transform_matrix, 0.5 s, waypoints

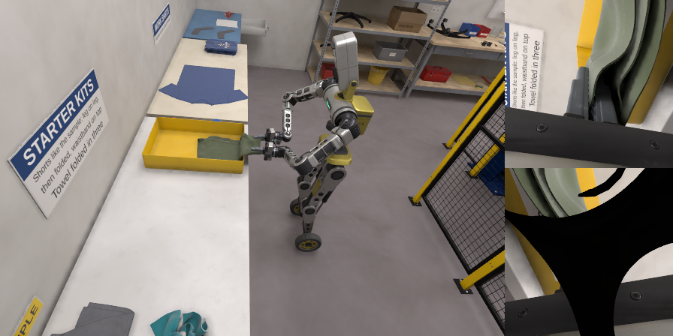R 487 -55 925, 99 12 -7, 7 0 100, 5. L 506 64 924, 99 -12 -7, -7 0 -100, 4. Base. Camera 645 1373 2010, -8 -72 -68, -99 2 11
right matrix: -0.121 0.072 0.990 0.487 0.993 -0.004 0.121 -0.055 0.013 0.997 -0.071 0.925; gripper: 0.005
left matrix: -0.122 -0.068 0.990 0.506 -0.992 0.002 -0.122 0.064 0.007 -0.998 -0.068 0.924; gripper: 0.004
base: 0.000 0.000 0.000

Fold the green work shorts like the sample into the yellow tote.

right matrix: -0.120 0.072 0.990 0.487 0.993 -0.004 0.121 -0.055 0.013 0.997 -0.071 0.930; gripper: 0.036
left matrix: -0.122 -0.068 0.990 0.506 -0.992 0.002 -0.123 0.064 0.007 -0.998 -0.068 0.924; gripper: 0.005
